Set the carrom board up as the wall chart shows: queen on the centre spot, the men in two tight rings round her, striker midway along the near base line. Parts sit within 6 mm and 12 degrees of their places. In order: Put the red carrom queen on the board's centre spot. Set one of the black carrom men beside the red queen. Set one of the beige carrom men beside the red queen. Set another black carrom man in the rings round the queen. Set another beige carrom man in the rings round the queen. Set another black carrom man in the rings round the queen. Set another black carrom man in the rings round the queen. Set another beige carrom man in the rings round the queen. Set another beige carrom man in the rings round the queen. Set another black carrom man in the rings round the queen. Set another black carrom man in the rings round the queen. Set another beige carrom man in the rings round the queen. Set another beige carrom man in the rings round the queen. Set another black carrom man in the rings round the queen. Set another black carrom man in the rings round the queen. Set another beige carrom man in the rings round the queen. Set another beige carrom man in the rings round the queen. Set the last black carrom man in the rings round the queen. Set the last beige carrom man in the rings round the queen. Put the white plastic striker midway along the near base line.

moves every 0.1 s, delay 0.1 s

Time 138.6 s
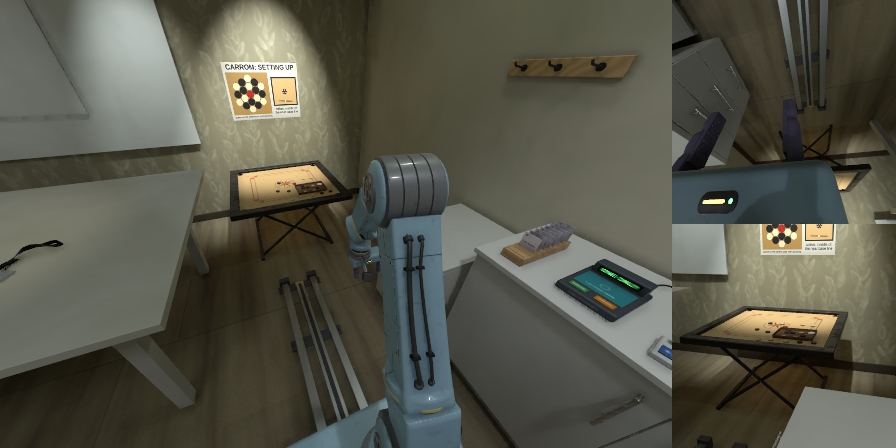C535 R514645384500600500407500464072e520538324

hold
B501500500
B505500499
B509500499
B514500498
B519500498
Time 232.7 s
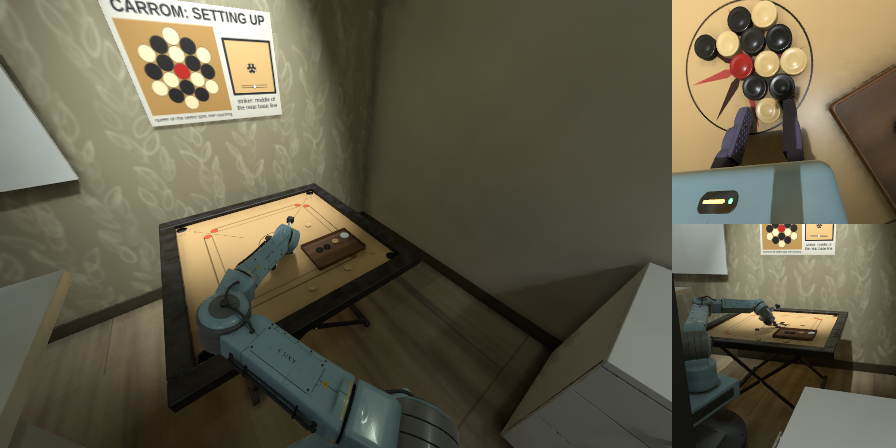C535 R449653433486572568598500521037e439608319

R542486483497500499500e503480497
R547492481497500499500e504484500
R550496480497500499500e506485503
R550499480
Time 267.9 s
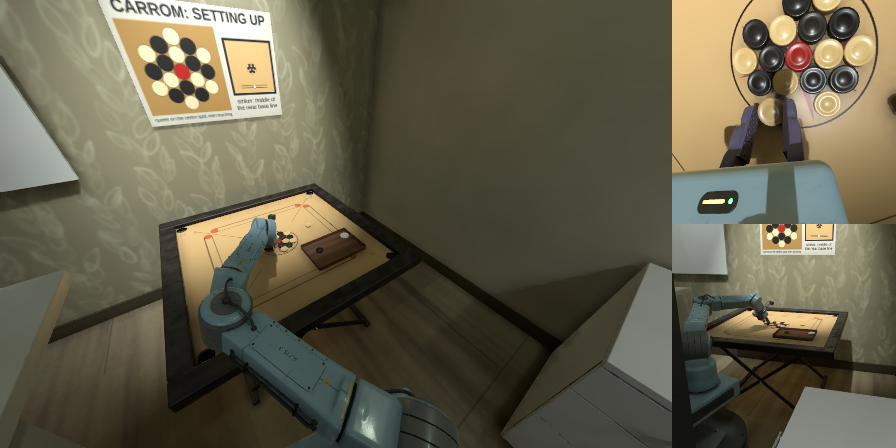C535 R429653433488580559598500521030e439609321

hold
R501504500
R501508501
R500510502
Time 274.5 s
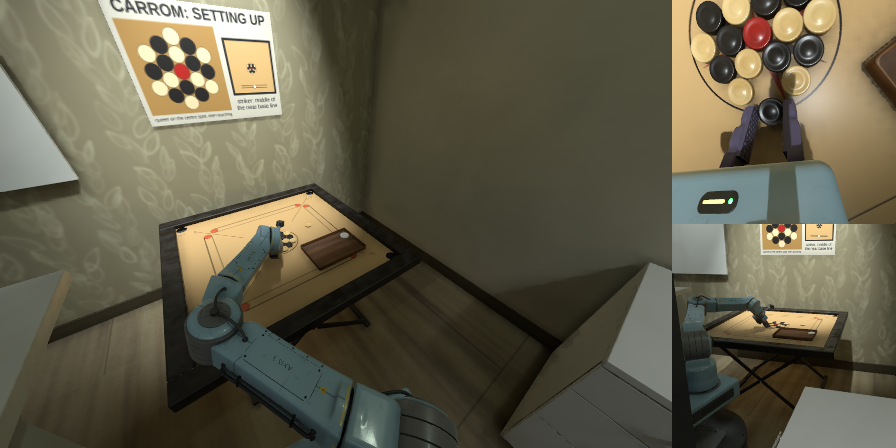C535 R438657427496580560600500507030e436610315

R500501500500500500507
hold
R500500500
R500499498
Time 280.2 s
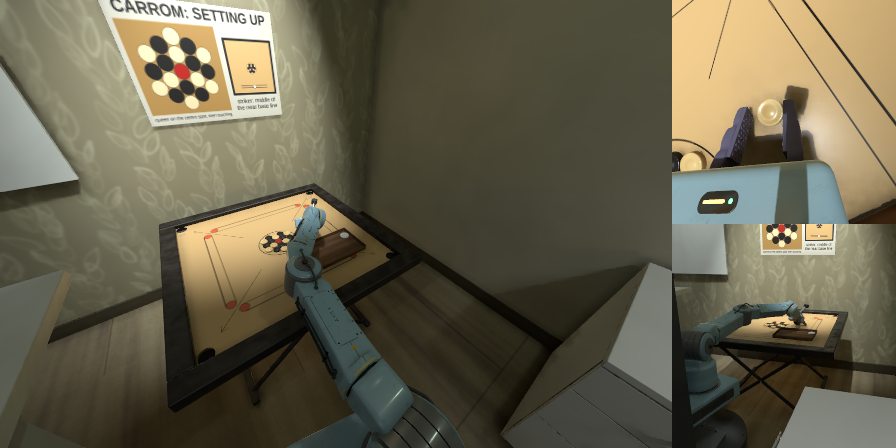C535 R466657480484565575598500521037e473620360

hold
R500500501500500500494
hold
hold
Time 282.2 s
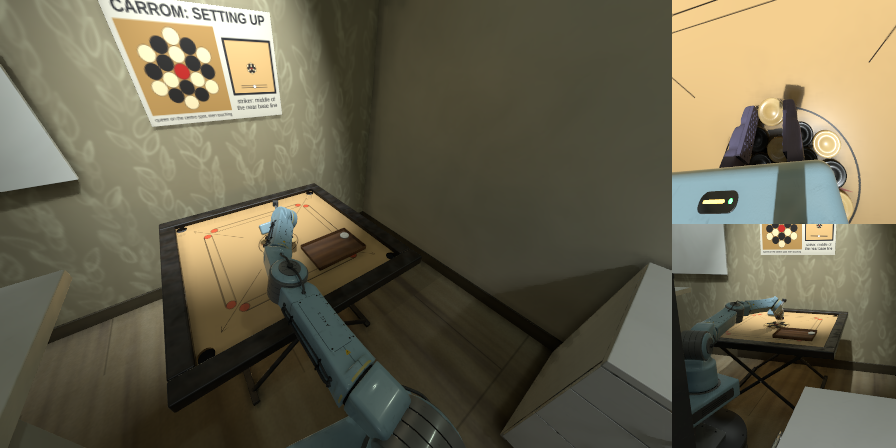C535 R424653465457564563583500556030e464618353

hold
R500503500
R501507500
R501510500
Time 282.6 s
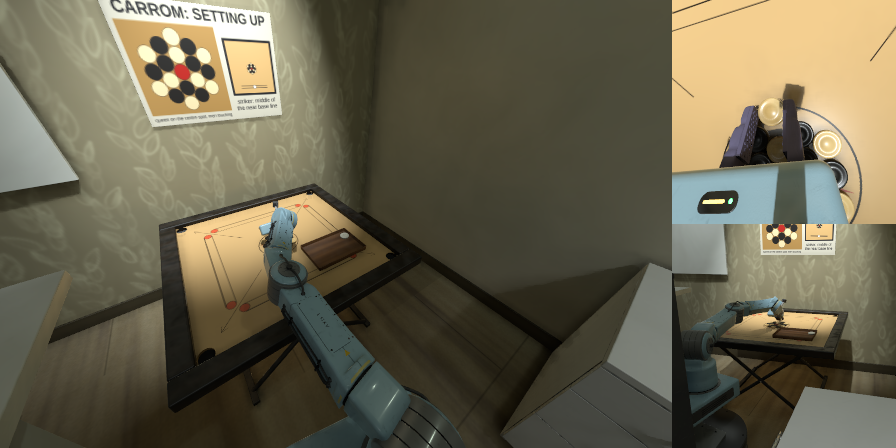C535 R424654465457564563583500556030e464619353

R500509500
R500506500
R500503500500500500515
R500501500500500500507
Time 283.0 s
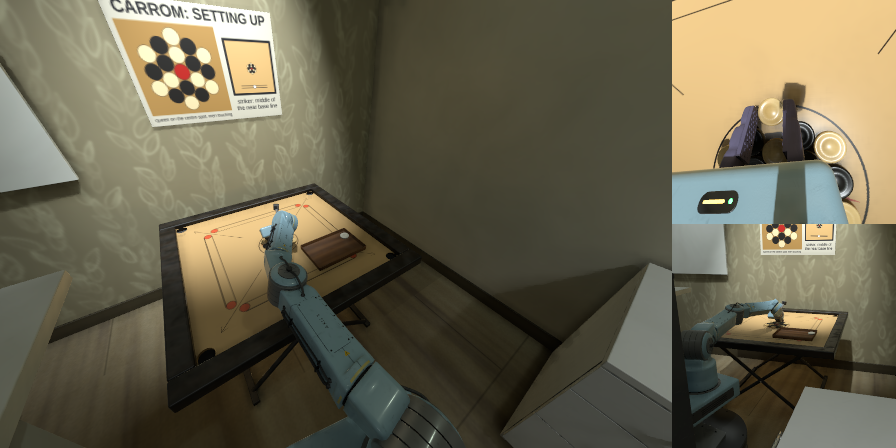C535 R424657465457564563583500556032e463620353

hold
hold
R500500501
R496499507502500501500
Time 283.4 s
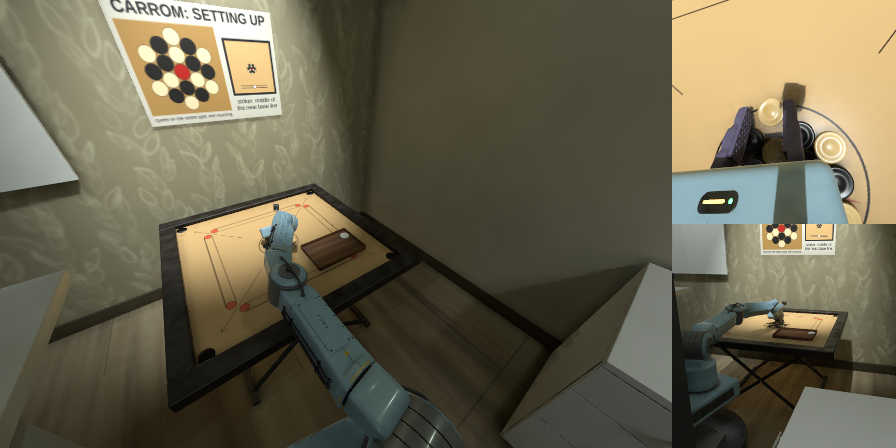C535 R424657465457564563583500556037e464620353

R492498513504500503500
R488499510505500503500
R486499503505500503500
R489500500
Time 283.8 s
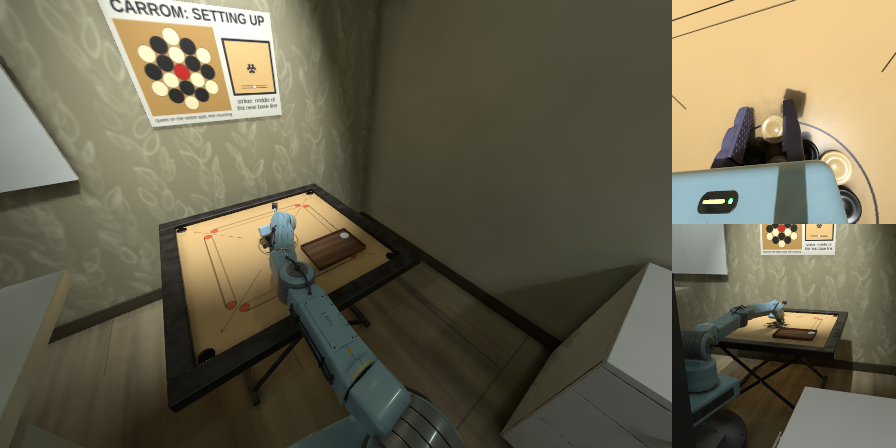C535 R419657468454558567583500556037e468624356

hold
hold
R500499499500499501473
hold
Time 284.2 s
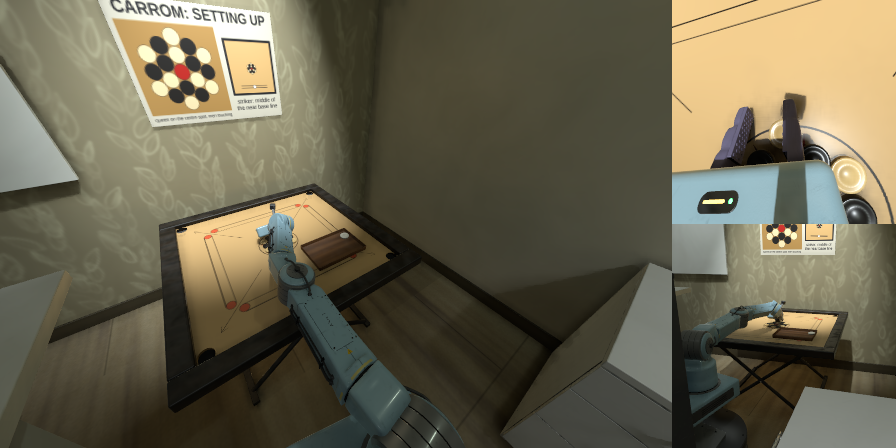C535 R419657468454557567582500557037e468624356

R499500500500500500500
hold
hold
hold
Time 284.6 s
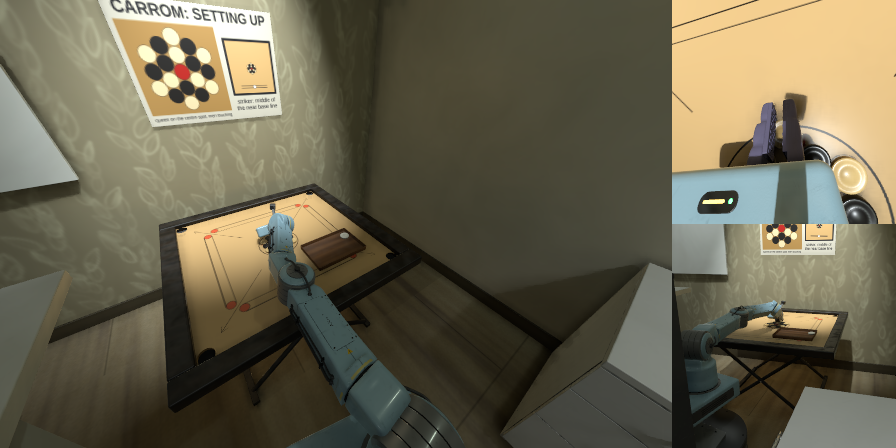C535 R419657469454557568582500557010e468624357

R501499499
R503499497
R504500494
R505501492
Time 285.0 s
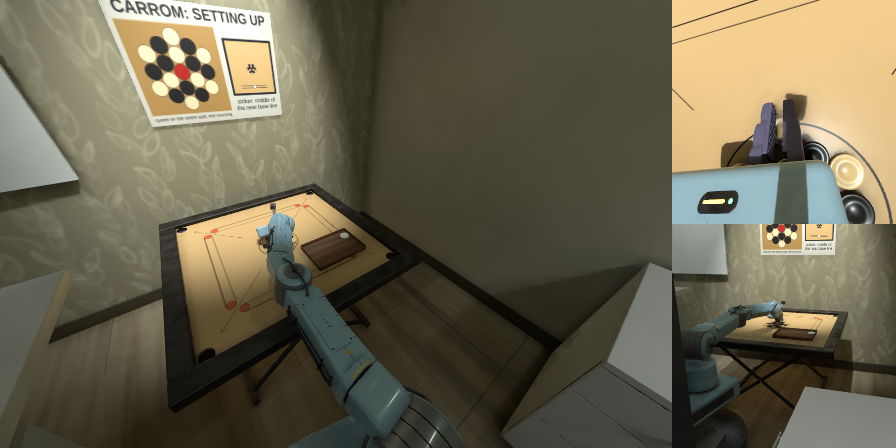C535 R420656467453557568582500557010e465623354

R505501491
R504501494
R502500497
R502496500
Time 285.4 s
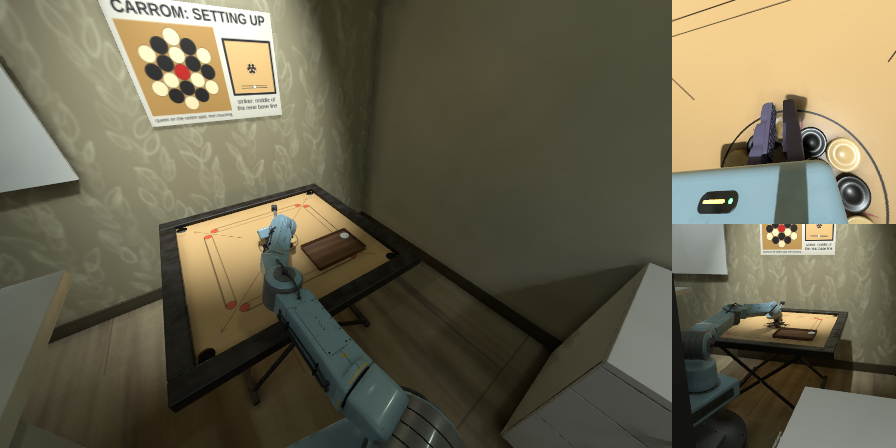C535 R421656465453557568582500557010e460620350

R504490501499502499538
R514484500498506499500
R524482497497510498500
R535484496496513498500
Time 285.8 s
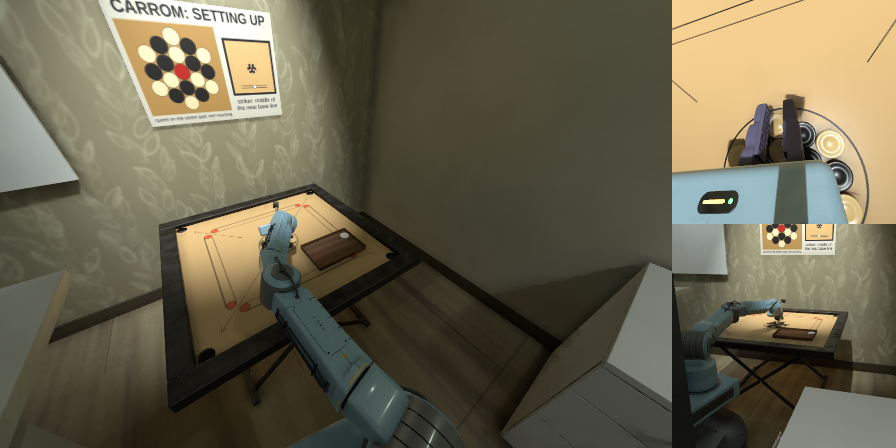C535 R427650464460560570587500550028e459616348

R542489494495516497500
R547495494494518497500
R547499493493518498500
R547500494493518498500
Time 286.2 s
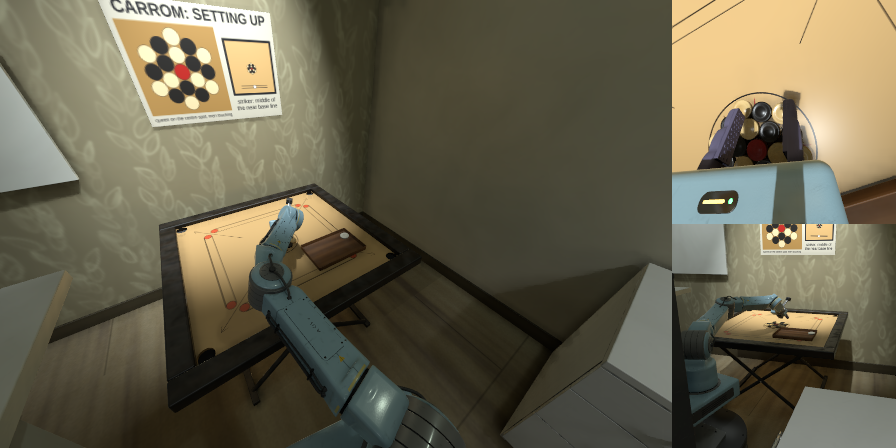C535 R446648462479567571596501527048e455610344

R547500494494518498500
R547501494494518499500e501499501
R548501494493518500500e504500504
R547500494493518500500
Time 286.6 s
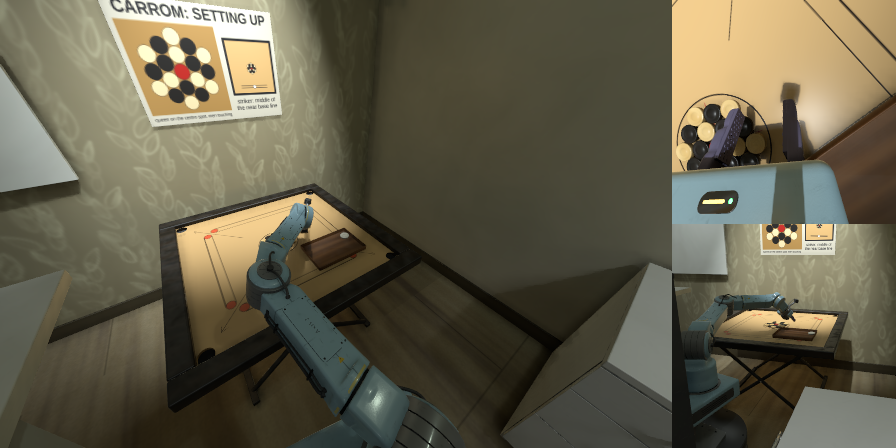C535 R466647459499574568600501501048e456608344

R547500493493518500500
R547500493493518500500
R548500494493518501500
R546501494494517502500
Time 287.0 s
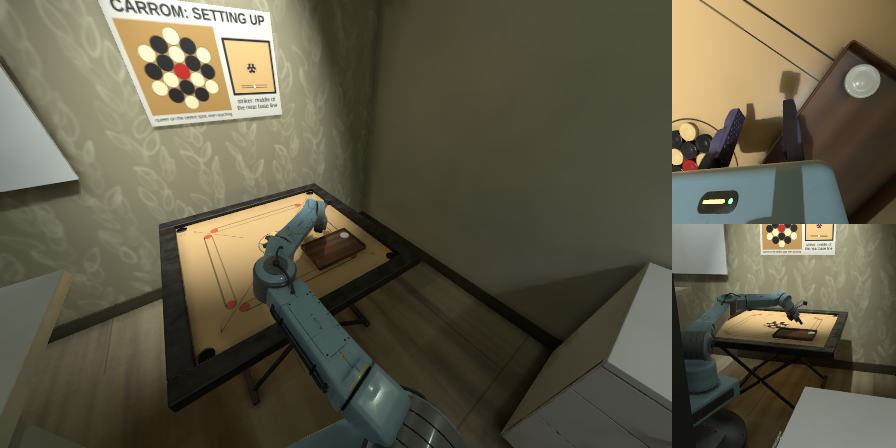C535 R487647456515580558597500474048e460606347

R547502493494518502500
R545504493494517502500
R541505494495515502500
R530507496496511502500
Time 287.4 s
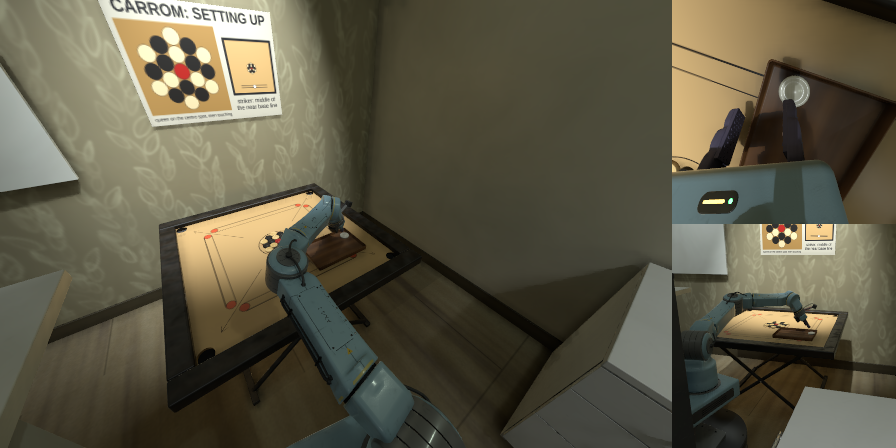C535 R506649454525585546587500451048e467605353

R518506497498507501500e507506508
R508504498499504500500
hold
hold
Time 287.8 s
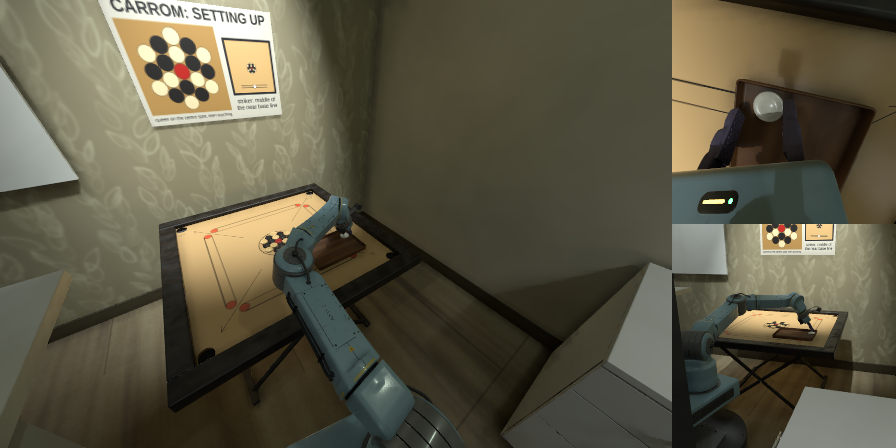C535 R511651453528586542584500445048e468606354

hold
R500504501
R500507501
R501508501
R500507500
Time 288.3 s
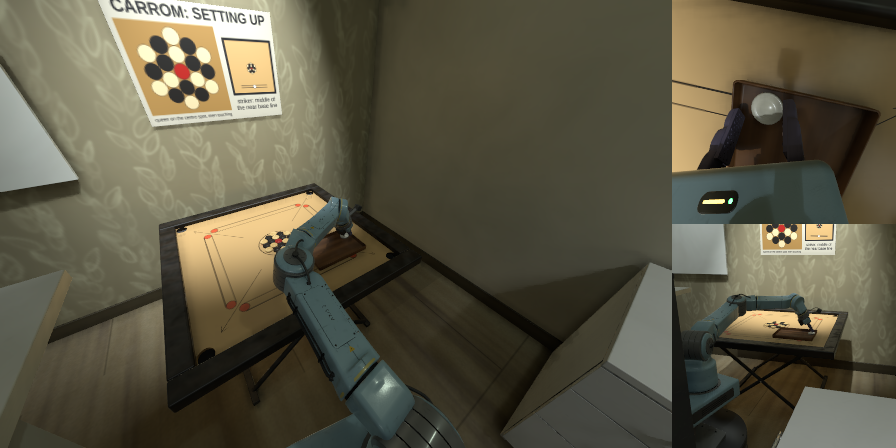C535 R511653453528586542584500445048e469608355

R500508500
R500508500
R500506500
R498502501
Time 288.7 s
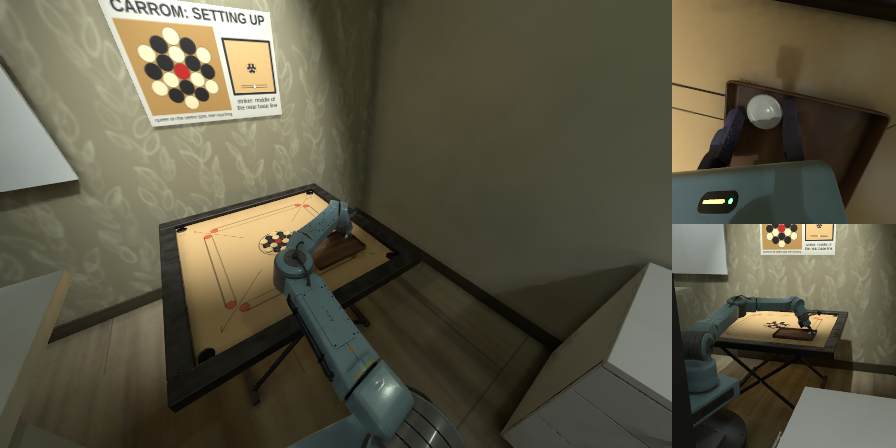C535 R511656453528586542584500445048e468609355

R498501501
hold
R500500500500500500490
hold
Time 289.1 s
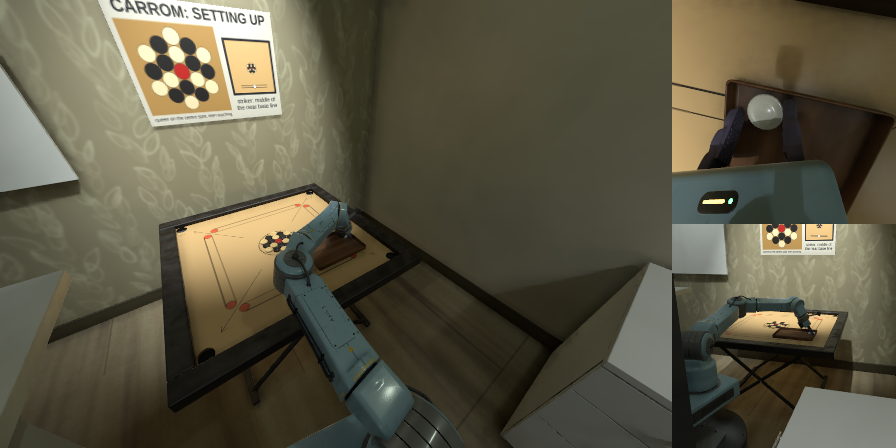C535 R511656453528586542584500445047e468610355

hold
hold
R500500500500500500494
hold
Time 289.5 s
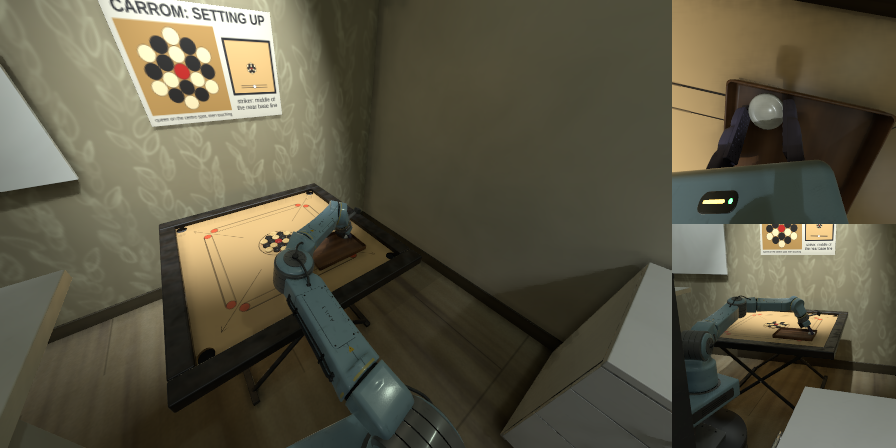C535 R511656453528586542584500445040e468610355

R500499500
R499495499
R498489496
R492484487
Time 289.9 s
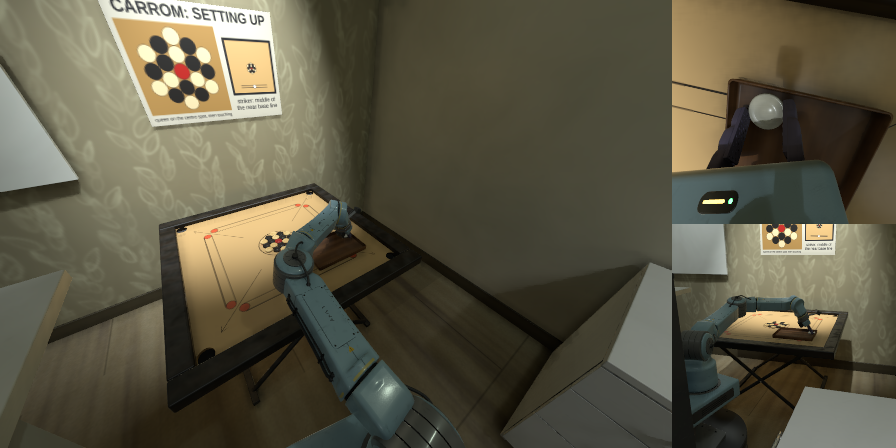C535 R510654452528586542584500445040e468608354

R486483478
R479487468
R477495462
R475498459
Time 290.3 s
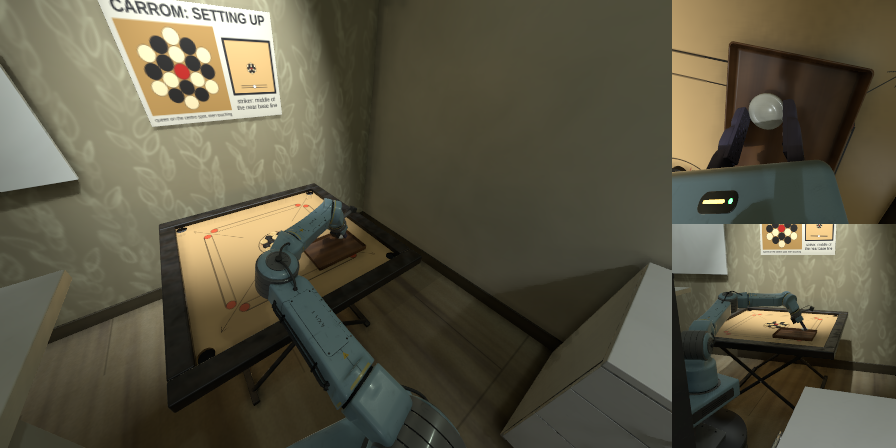C535 R502649440527586542584500446040e457603343

R475500459e469496462
R474500458e471499462
R474501459e473499460
R474500459e476498459
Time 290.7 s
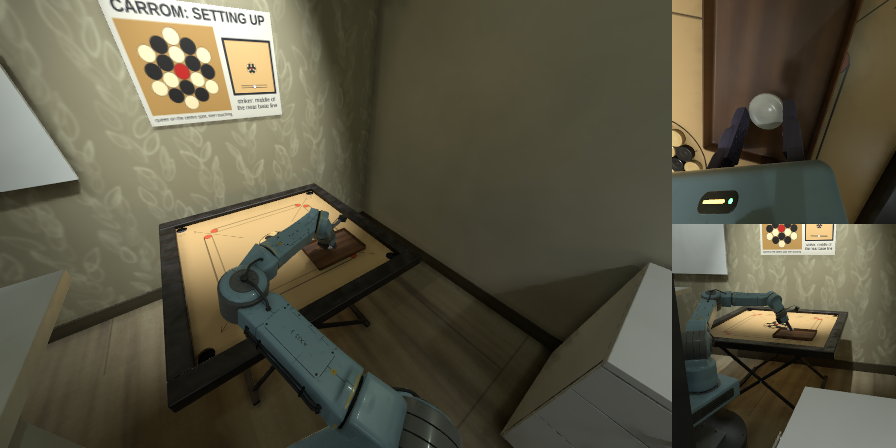C535 R491649422527586542584500445040e444601326

R475500459e478498458
R475500459e480499457
R475501460e483498457
R475506461e485502458
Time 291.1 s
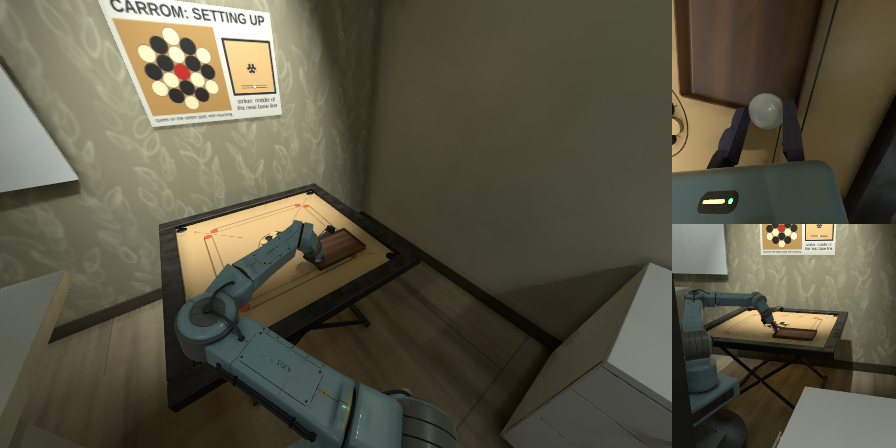C535 R480649404527586542584500445040e435600307

R477510464e487506461
R484511474e491507472
R490508483e495505483
R496504493e498502493
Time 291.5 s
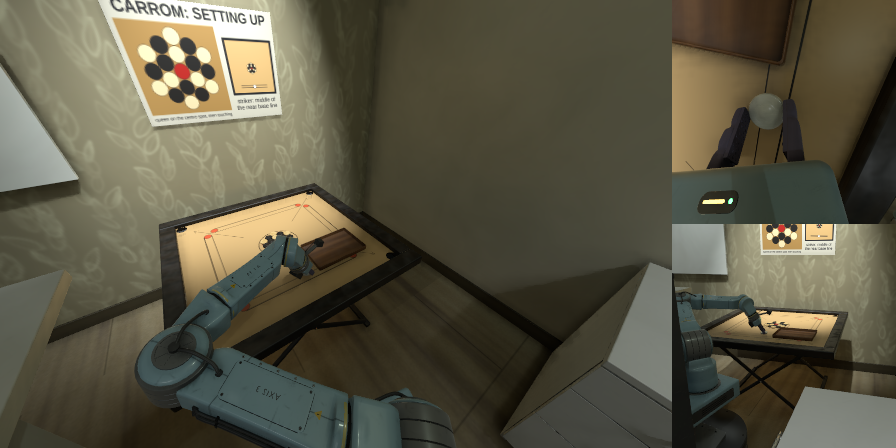C535 R473653393528586542584500445040e431603294

R498502498e499501498
hold
R500500500
R500500500
R500503500
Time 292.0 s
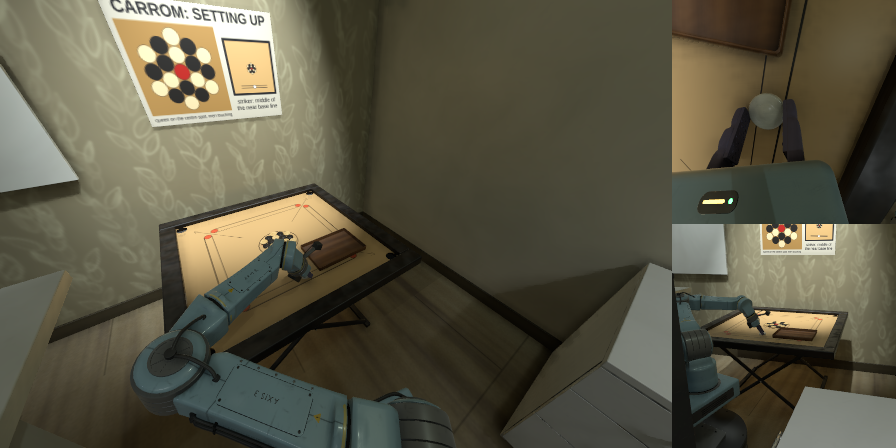C535 R473653392528586542584500445040e431603294

R501507500
R501509500
R500509500
R500506500
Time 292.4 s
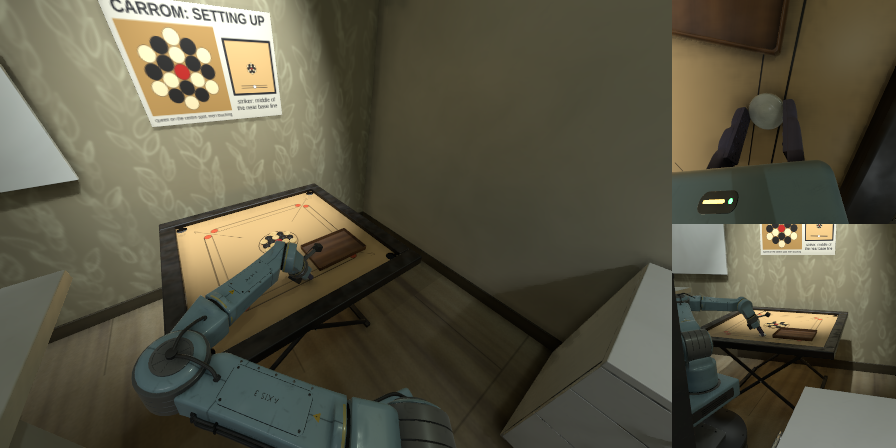C535 R473656392528586542584500445040e430605294

R500503499500500500515
R500501499500500501507
R500500500
hold
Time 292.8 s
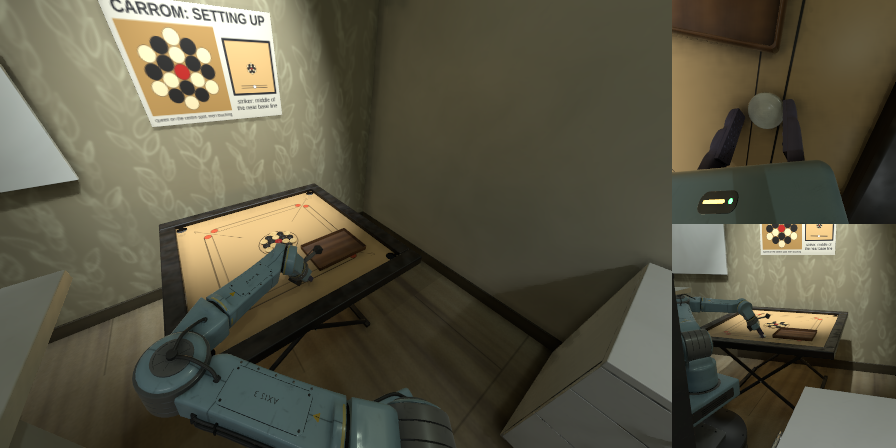C535 R473658392527587542584501445047e430605294

R500499500
R500495500500499499500
R499489501500498499500
R495484504500496500500
